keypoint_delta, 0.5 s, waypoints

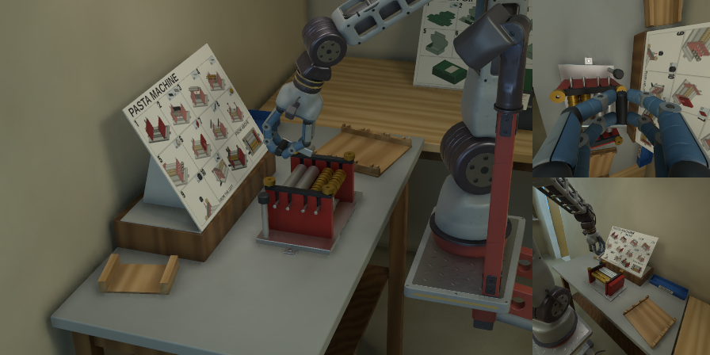R 0 753 1579, -35 93 12, -89 -37 27, 11, tips 18 -13 146, 18 14 146, -18 14 146, -18 -13 146. Base. Camera 976, -2 46 89, 100 5 0

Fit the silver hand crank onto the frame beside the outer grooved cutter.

R505574403472488508494493504t500525486i500464478m500464478r500535479 B500500500
